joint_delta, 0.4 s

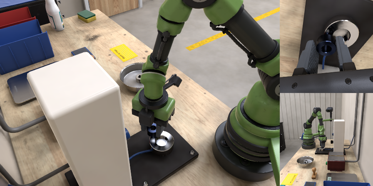R joints -5 41 126 -4 15 -72, 258 21 87, 1 0 -100, -96 29 -1, 33. Camera 198 408 580, 17 -71 -69, -98 -20 -4

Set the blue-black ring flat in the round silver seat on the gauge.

R466504571518415511490
